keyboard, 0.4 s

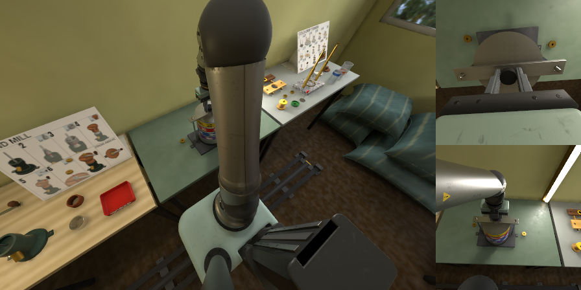R -39 498 538, -1 100 0, 82 0 57, 32. Camera 731, 0 84 54, 100 0 0

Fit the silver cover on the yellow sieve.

> f2 z20
